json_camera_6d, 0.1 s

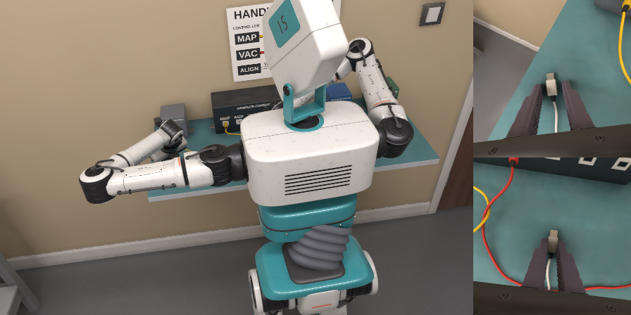R 155 -44 1510, 3 36 93, 99 -12 1, 15. L -267 36 1473, -23 46 86, 75 -48 46, 33. Base. Camera 1823, -9 -76 -65
{"right": {"position": [0.155, -0.044, 1.510], "rotation": [-0.120, -0.923, 0.366, 0.992, -0.124, 0.012], "gripper": 0.015}, "left": {"position": [-0.267, 0.036, 1.473], "rotation": [-0.617, -0.751, 0.233, 0.751, -0.475, 0.458], "gripper": 0.033}, "base": [0.000, 0.000, 0.000]}

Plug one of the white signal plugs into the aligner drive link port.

{"right": {"position": [0.155, -0.044, 1.512], "rotation": [-0.119, -0.922, 0.369, 0.992, -0.123, 0.011], "gripper": 0.000}, "left": {"position": [-0.266, 0.038, 1.474], "rotation": [-0.617, -0.750, 0.237, 0.752, -0.473, 0.459], "gripper": 0.000}, "base": [0.000, 0.000, 0.000]}
